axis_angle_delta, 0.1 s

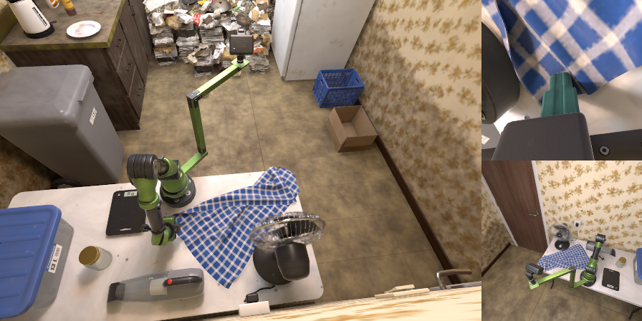R 106 -126 756, -33 38 -86, 59 -63 -51, 0. Camera 534 -223 1819, -32 44 -84, 78 62 3

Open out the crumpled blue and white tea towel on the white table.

position: 2.0 -2.3 -0.4; rotation: -0.76 -0.65 0.00 5.0; gripper: 0.0
